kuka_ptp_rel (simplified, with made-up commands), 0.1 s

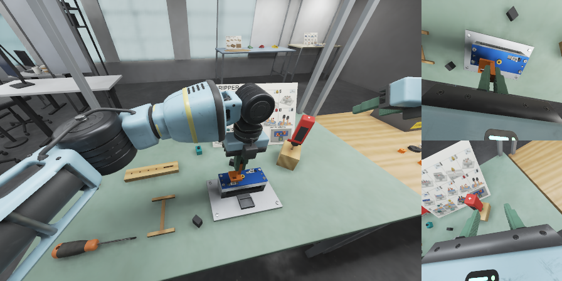R joints 141 79 -90 118 -107 79 -132, 523 -422 313, 71 -11 -70, -15 -99 0, 54. L joints 117 -3 -84 76 91 -97 90, 475 -91 145, -1 0 -100, 18 -98 0, 9. Torso joints 422. Base. Head 0 40. Camera 191 0 489, 76 0 -64, 0 -100 0

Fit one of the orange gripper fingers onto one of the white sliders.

L: PTP_REL {A1 -0.25, A2 0.05, A3 -0.13, A4 0.02, A5 -0.21, A6 0.18, A7 -0.06}
L: GRIP(0.0)
